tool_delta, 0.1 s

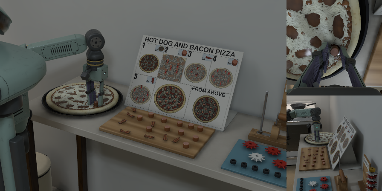R -169 669 1443, 0 100 0, 90 0 -44, 27. Camera 711, 1 41 91, 100 -3 0

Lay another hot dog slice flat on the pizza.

R500501494500500500500
